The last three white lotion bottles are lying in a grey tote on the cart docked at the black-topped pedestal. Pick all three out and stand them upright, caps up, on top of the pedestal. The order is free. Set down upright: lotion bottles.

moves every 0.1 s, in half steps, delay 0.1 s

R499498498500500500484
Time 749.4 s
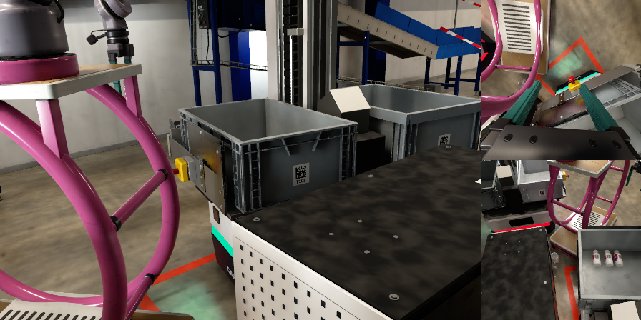C518 R409544566500600500517500598080e404393523

R511500495500498500500
R529502492500494500500
R549502487500490500500
R567504484500486500500
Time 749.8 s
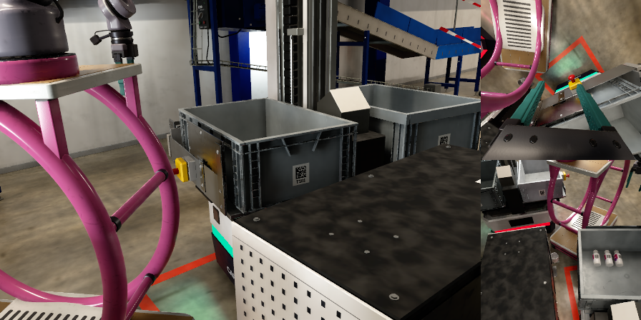C518 R413544564500600500514500599064e407393523

R579504481500486500500
R581504480500486500500
R582502478500484500500
R581500476500484500500
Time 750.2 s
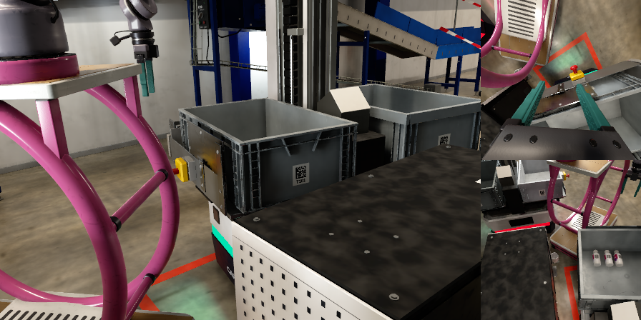C518 R430545560499600500503500600064e419393521

R581498476500484500500
R584500477500484500500
R584502479500484500500
R584504479500484500500
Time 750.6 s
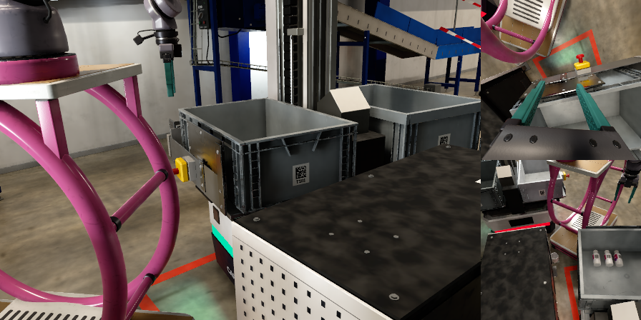C518 R449546555499600500491500600064e434394516

R585504480500484500500
R585502480502484499500
R571500482501488497500
R545500489499492498500
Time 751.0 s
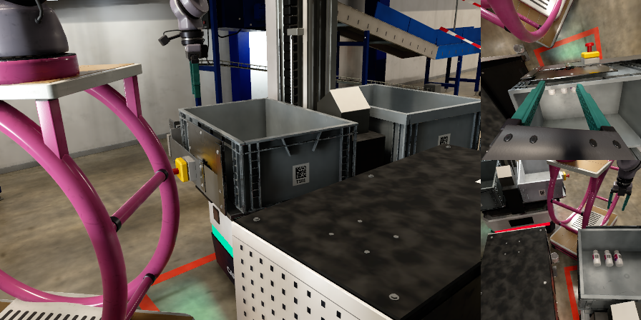C518 R468547551499600500479500598064e447397510

R523498497
R508498499500498500500
hold
hold
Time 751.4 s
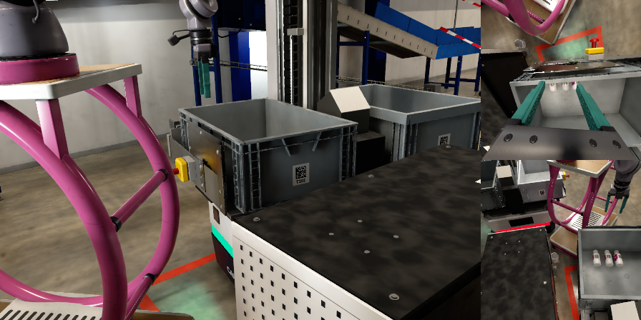C518 R472547550499600500476500597064e451398508

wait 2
R497496499
hold
R496496500
hold
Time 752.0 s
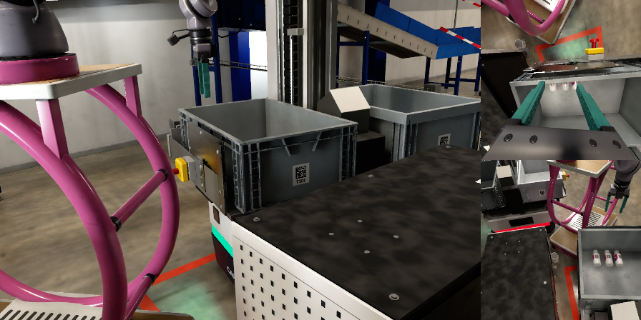C518 R472546550500600500476500597064e451398508

hold
R502498499
R516500497499498503500
R535502496498494505500
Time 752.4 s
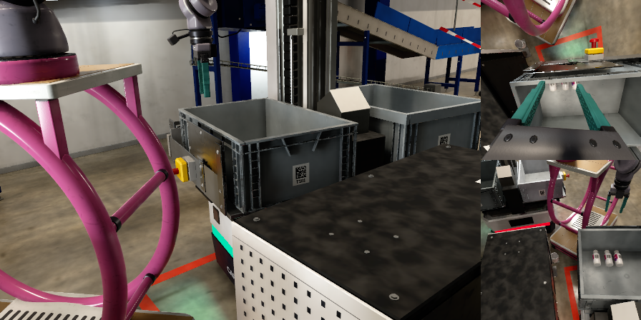C518 R473546550499600500476500597064e451398508

R561504495498490510500
R578510494497488512500
R586518493497488512500e579554472
R581526495496488511500
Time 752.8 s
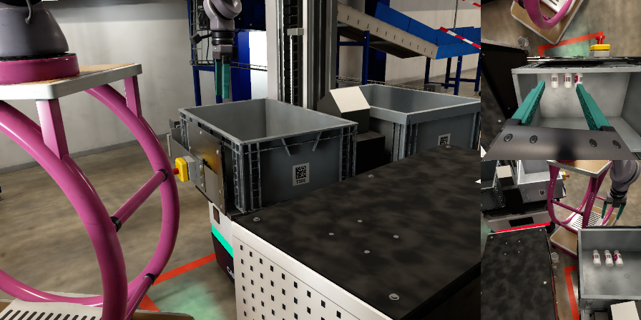C518 R487549549492600497468500595064e463404503

R575540496498490510500
R563556499497490508500
R548572499498492505500
R529584501499496503500
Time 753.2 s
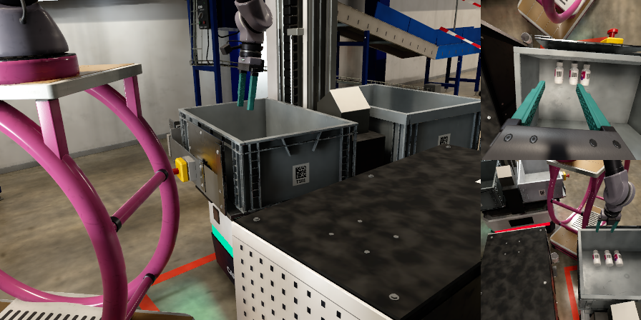C518 R503559549485599493461500592064e477419501

R517590499
R509586500
R504562500
R500536500
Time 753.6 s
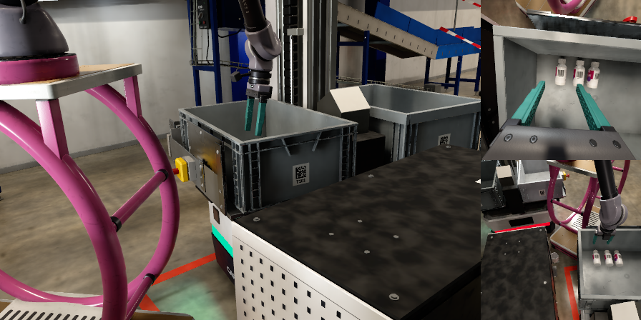C518 R506579548483598492460500592064e483436505

R498516501
R498502501500500500500
hold
hold
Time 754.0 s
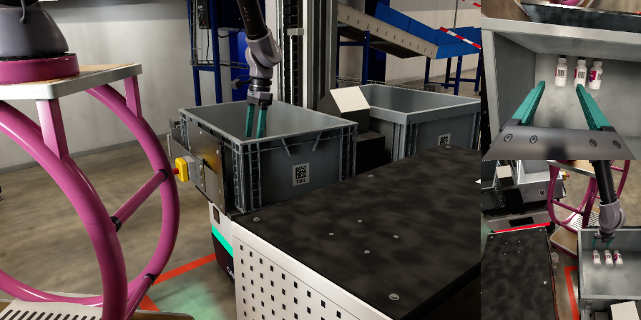C518 R506582549484598492460500592064e484440506

R496514500
R493534499
R490554498499498503500
R490570498
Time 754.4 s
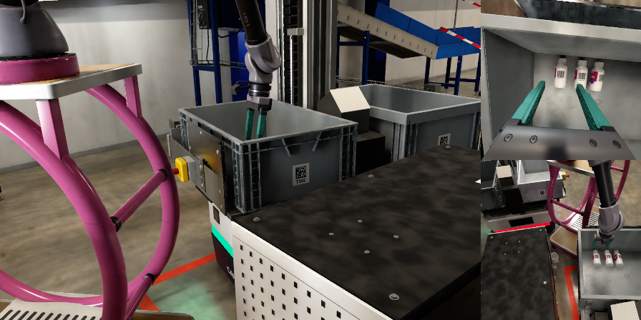C518 R506587549483598492460500591064e485443507

R491578500
R492578501
R495578498
R496576495
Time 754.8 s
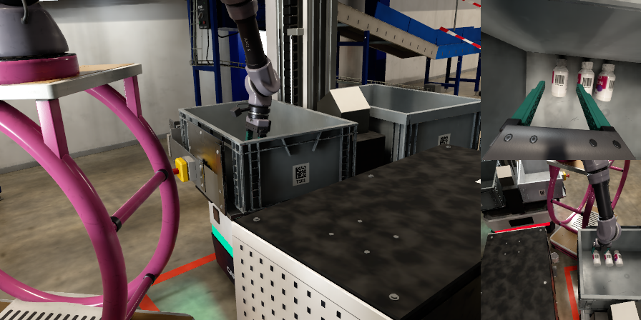C518 R504605549482598492459500591064e486458510

R497576497
R497574499
R497554499
R497532499
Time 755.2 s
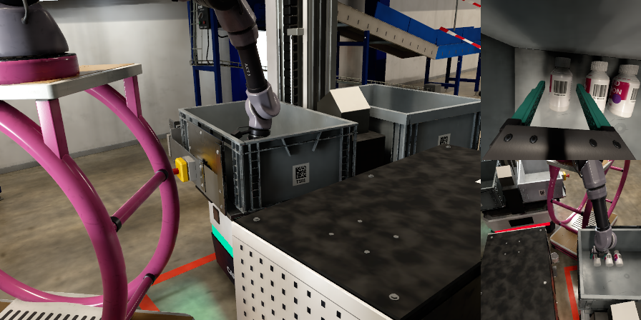C518 R504621548482598492459500591064e486474511

R500512500
R500502500
hold
hold
R497496499500500500493
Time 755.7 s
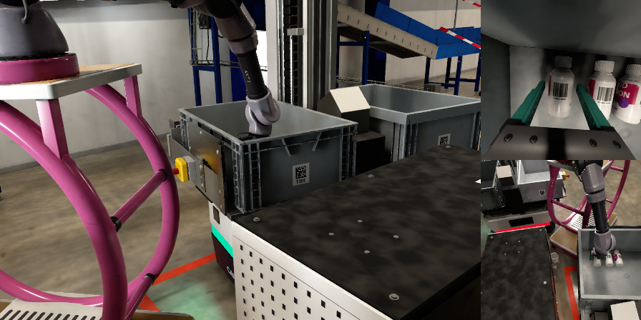C518 R504624548483598492459500591064e485479511

hold
hold
R500498500500500500504
hold
R499498498500500500493
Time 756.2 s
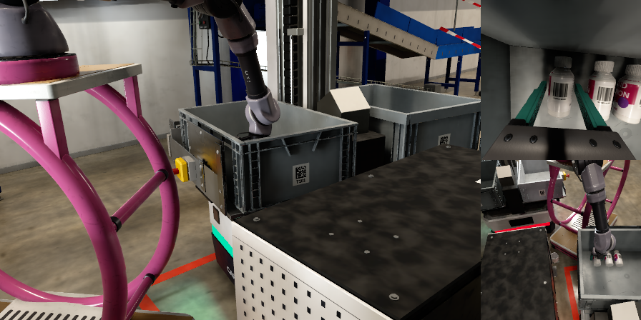C518 R504624548482598492459500591057e485479511

hold
hold
R498498501500500500504
R498498501500500500493
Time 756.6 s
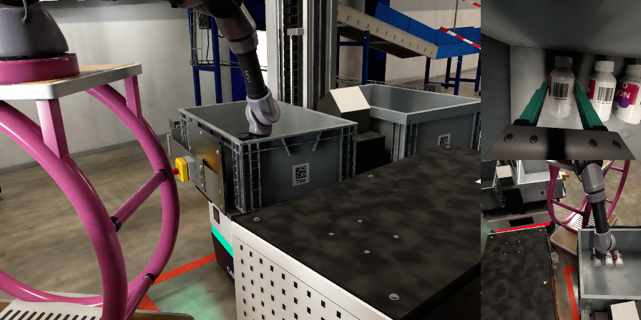C518 R504624548482598492459500591050e486479511

hold
hold
R499496498500500500493
R497496499500500500493e506500493
hold
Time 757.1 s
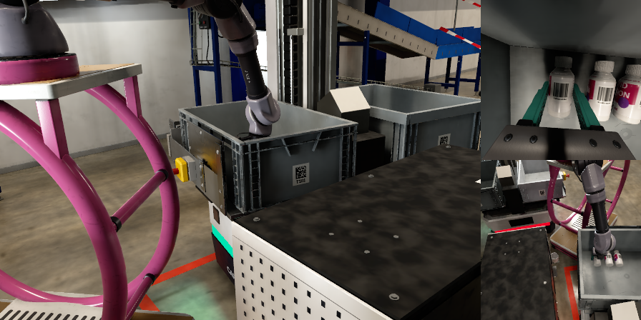C518 R504624548482598492459500591044e486479511

R500498500
R500498500500500500504
R500498500500500500504
hold
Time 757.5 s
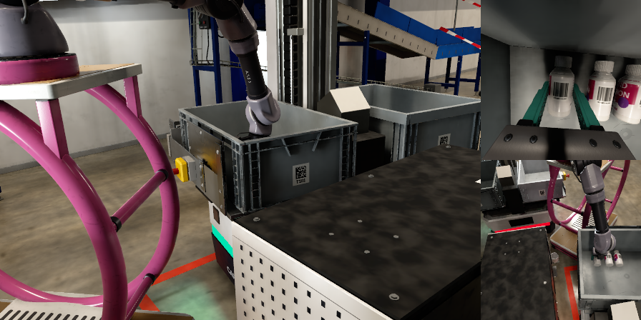C518 R504624548482598492459500591044e486479510

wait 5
R499476498
R500452500
R505424502
R506406504
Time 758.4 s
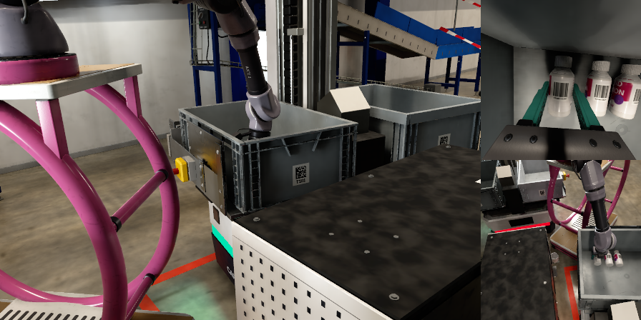C518 R504620548482598492459500591044e487475510

R509396505
R506396504
R508396503
R507398501
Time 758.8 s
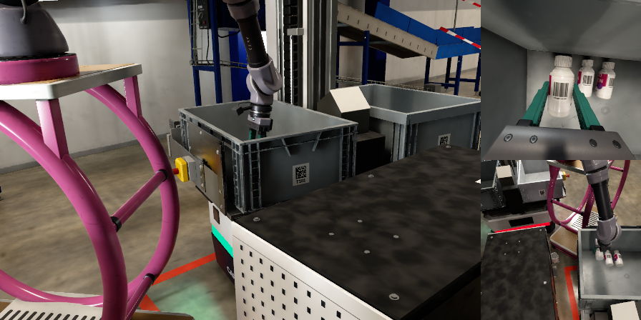C518 R506601549482598492459500591044e487456509

R506398498
R506398493
R505402482499504503500
R505410472499510507500
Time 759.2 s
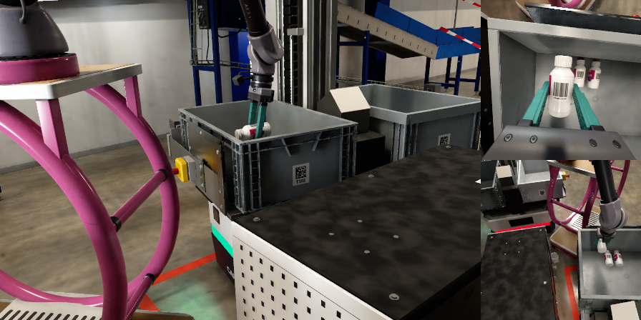C518 R508577549482598492459500591044e484437505

R503430457499518513500
R502452445500526520500
R501468441501528522500
R501472443501528522500
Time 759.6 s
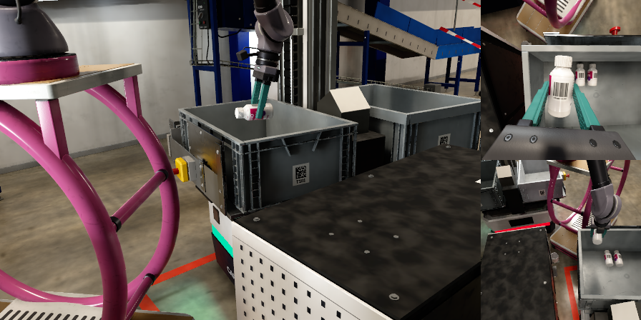C518 R508563542475597494469498595044e486427494

R502476445501528522500
R502482449503528523500
R501486452503528523500
R498486455505528522500e527510432
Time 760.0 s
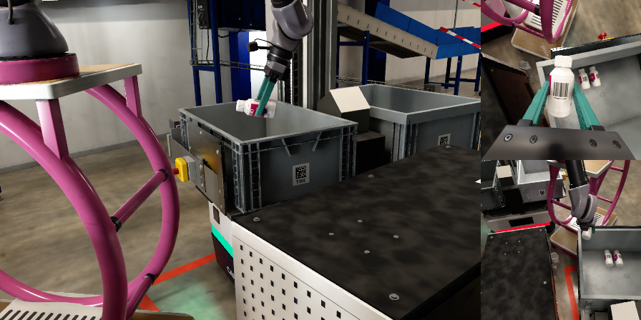C518 R509557528457590503493493600044e491426480

R497484462506528519500
R499486461506530519500
R500490465509530520500
R505492465509528520500
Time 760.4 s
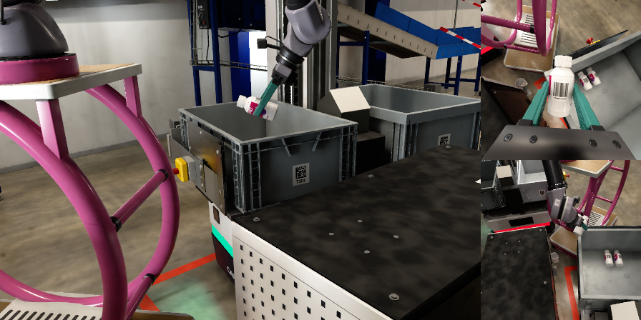C518 R509554519446582518517490598044e496428466

R508492464508528518500
R513490464510530518500
R513492466512530517500
R515496469513528516500
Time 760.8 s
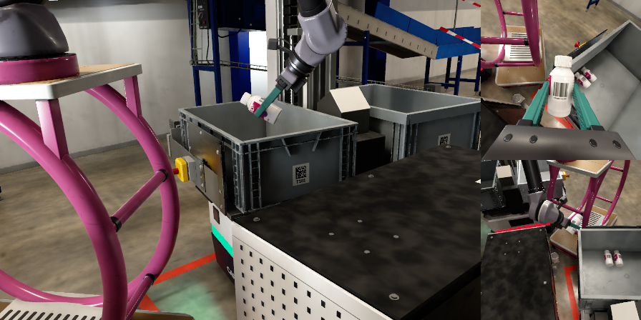C518 R511553512441574533536488592044e499431451

R514496472513528516500
R513496470513530516500
R515494469513530516500
R519494468515528513500
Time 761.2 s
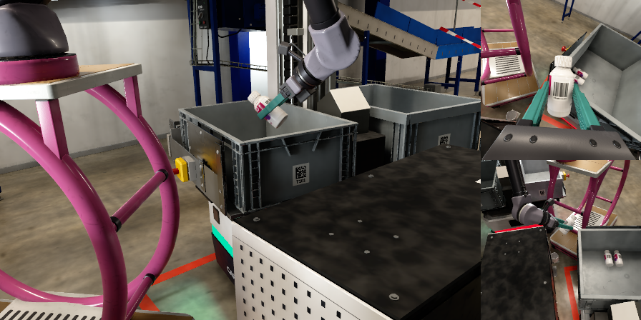C518 R515553504443561555560485579044e501437436

R519494468514528511500
R522494464514530511500
R523496462516532511500
R526496458515532509500
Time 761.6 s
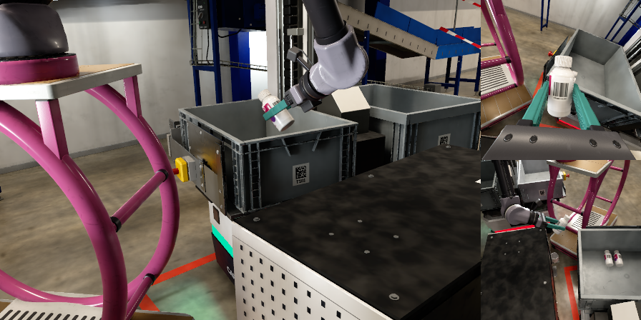C518 R520552496452549573577484562044e500442422

R527496458516532506500
R528498455516532506500
R529500452516530506500
R531500452516530506500e475540428
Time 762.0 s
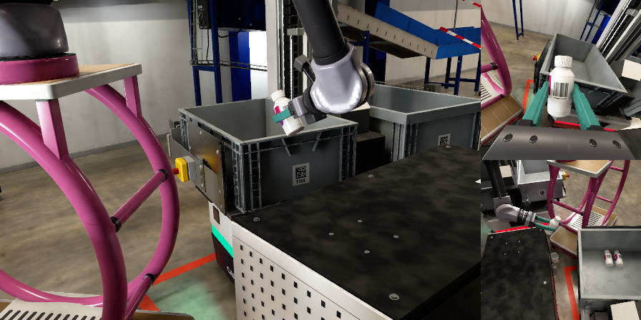C518 R526552486469537588591483539044e496448406

R531500452516532506500
R530500450518532505500
R530500448518530507500
R533498444518530505500
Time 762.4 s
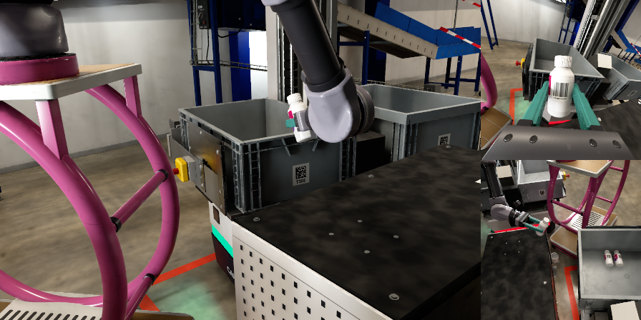C518 R533553475489524596598484515044e490457391

R533500440517530504500
R533502436517532504500
R531504432516532502500
R527506427515532500500
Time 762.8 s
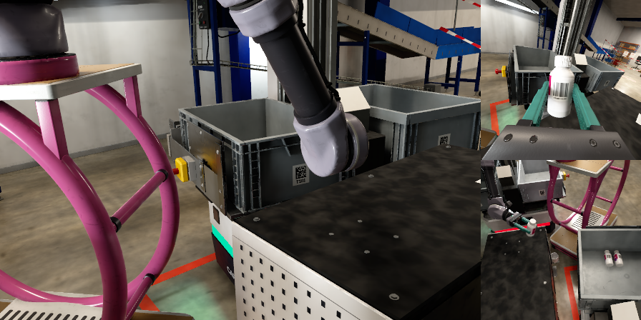C518 R540554461511511599599488490044e482466378

R524506424515532500500
R523506422515534500500
R521508419513534499500
R518510416513532499500
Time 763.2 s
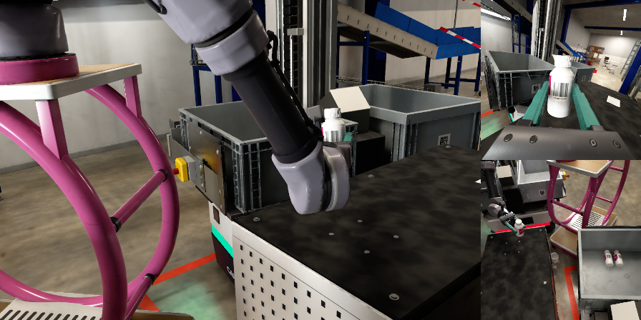C518 R546556444535500594593491465044e472475367

R513510414514532498500
R509510415514534498500
R504510413512534497500
R497510412512534497500
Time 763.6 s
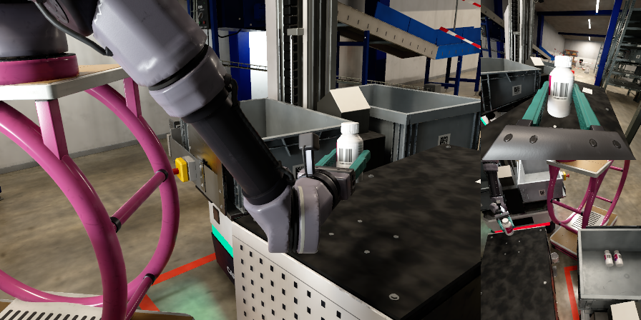C518 R549559425557490582582495442044e460484359

R493514409512534497500e431546467
R492518412512532497500
R497536423507526497500
R502552438506518498500
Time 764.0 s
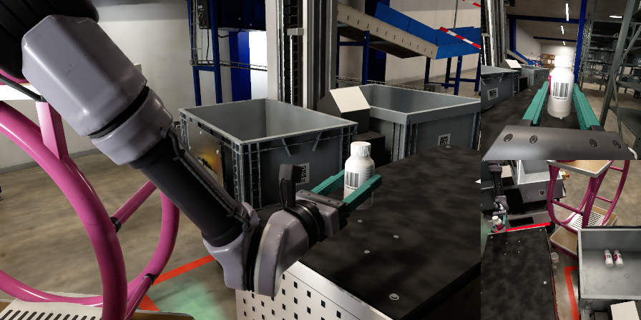C518 R548562405575482564565499424044e446493352

R503550466
R502536488
R502518499
hold
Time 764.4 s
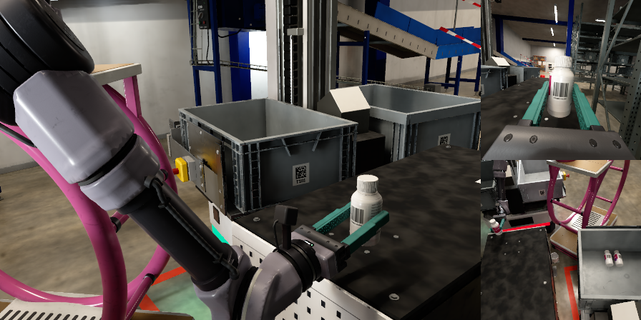C518 R549572396579480557558500419044e444504354

hold
R499496503500502500500
hold
R499496503500500500500
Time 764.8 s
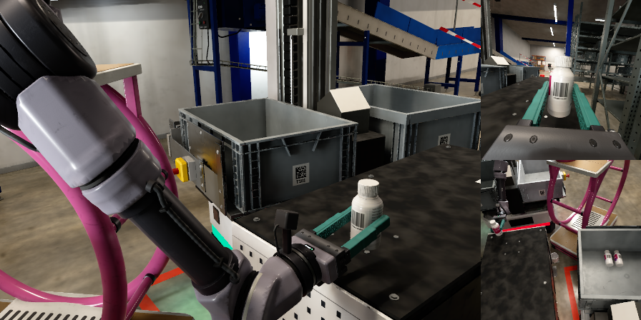C518 R549574396580480557558500418044e444505354

R499498503
R499510503
R497522503
R497528503
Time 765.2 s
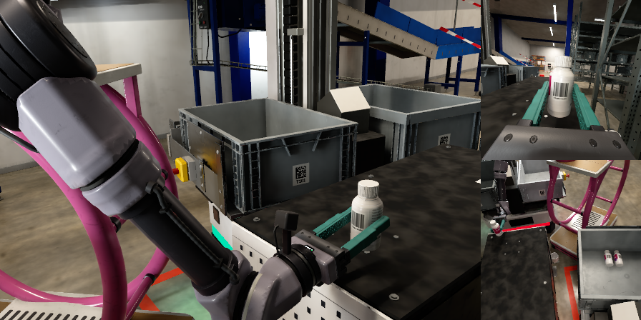C518 R549575396580480557558500418044e445506355

R498532501
R499528503
R499520503
R498514501
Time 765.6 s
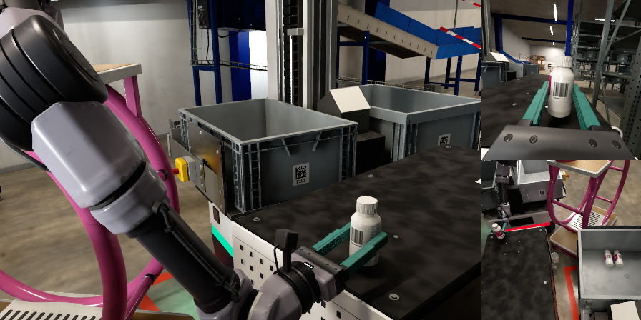C518 R549582396580480557558500419044e446512358

R498510501
R499506503
R499504503
hold
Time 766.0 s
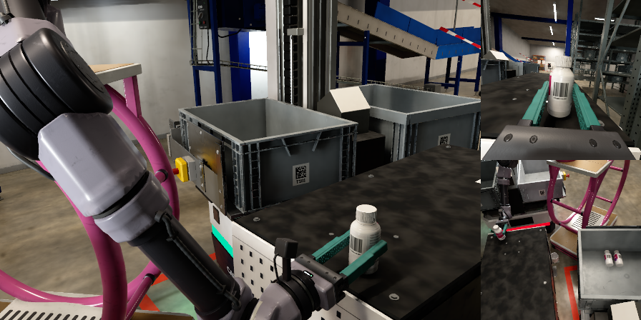C518 R549585396580480557558500418044e446515360

hold
hold
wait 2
R502494504
hold
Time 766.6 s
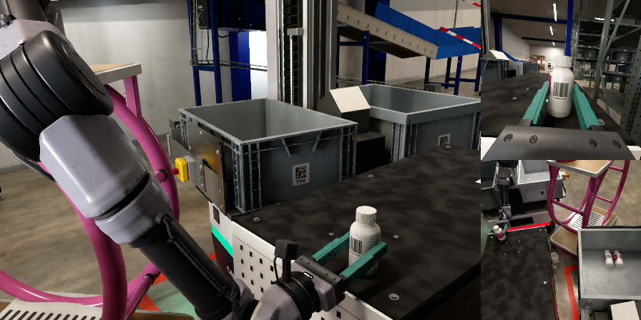C518 R549586396580480557558500418044e446515360

R499496503
hold
hold
R499500503
R498504501
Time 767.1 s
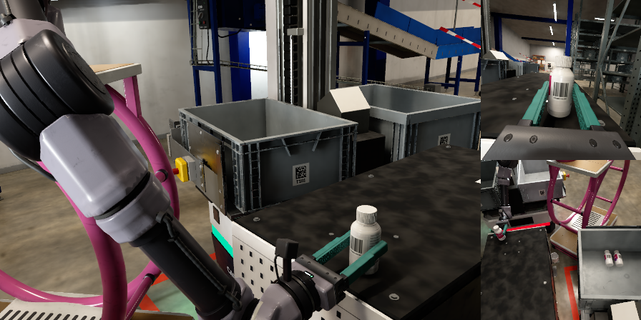C518 R549585396580480557558500418044e446515360

hold
hold
R499498503500500500522
hold
hold
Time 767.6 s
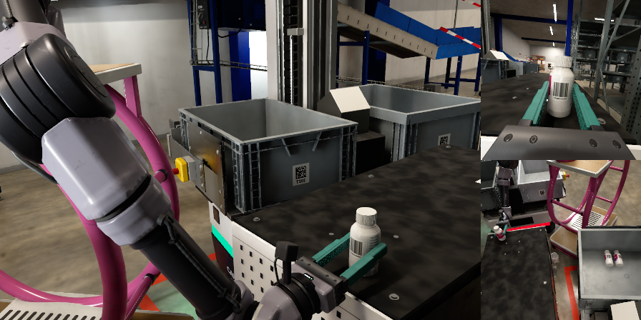C518 R549586396580480557558501418044e446516360

hold
hold
hold
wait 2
R497476497
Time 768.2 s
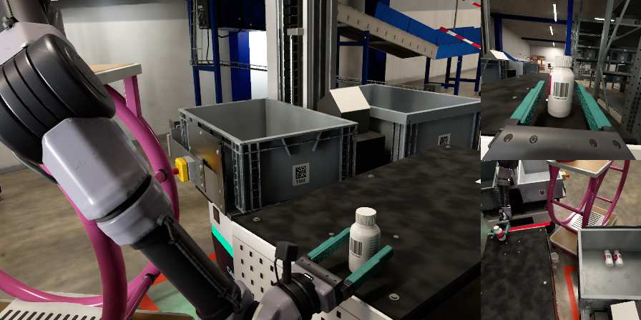C518 R549586396580480557558501418066e446516360

R495452493
R490426491
R482408493
R476400489
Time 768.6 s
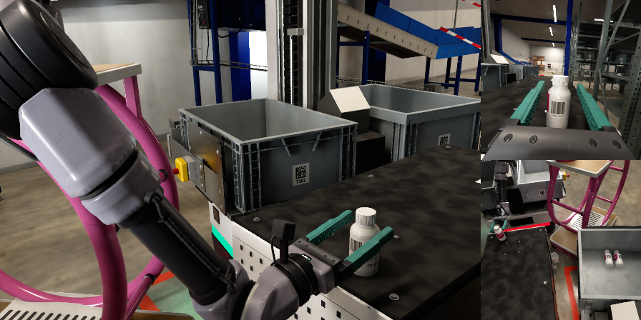C518 R548577395580480556558501418066e444507355

R475400493500498500500
R483410516496490500500
R490422543494482501500e509424492
R495440568492474501500
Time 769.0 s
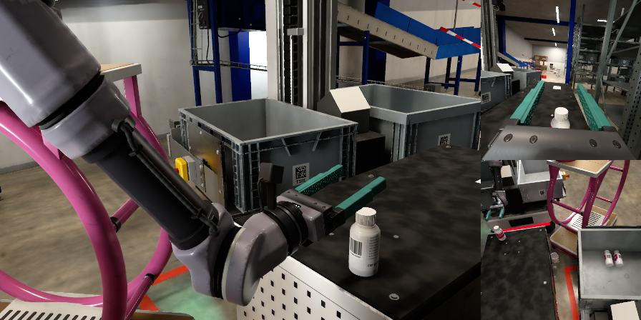C518 R543555396578482560561499421066e440487348

R493458584490468502500
R492472593490464502500
R490478592490464502500
R486480593487466501500
